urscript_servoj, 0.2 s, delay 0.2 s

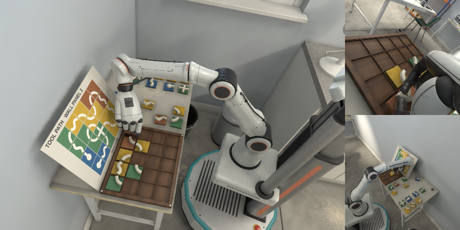R joints -8 37 63 -8 124 -162, 603 202 47, -3 5 -100, -60 80 6, 0, tips 25 51 154, 26 80 156, 9 64 89, -14 60 80, -31 59 73. Torso joints 281. Base. Camera 312 756 930, 14 -62 -77, -93 -35 11
servoj([-0.1455, 0.6397, 1.1014, -0.1415, 2.1701, -2.8340])
rq_move(255)
set_thumb([0.025, 0.051, 0.154])
set_index([0.026, 0.080, 0.156])
set_middle([0.009, 0.064, 0.089])
set_ring([-0.014, 0.060, 0.080])
set_little([-0.031, 0.059, 0.073])
set_torso([0.281])
set_base([0.000, 0.000, 0.0000])

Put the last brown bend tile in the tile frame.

servoj([-0.1498, 0.6540, 1.0878, -0.1580, 2.1937, -2.8545])
set_thumb([0.025, 0.057, 0.151])
set_index([0.027, 0.074, 0.153])
set_middle([0.009, 0.064, 0.088])
set_ring([-0.015, 0.061, 0.079])
set_little([-0.030, 0.059, 0.073])
set_base([0.000, 0.000, 0.0002])
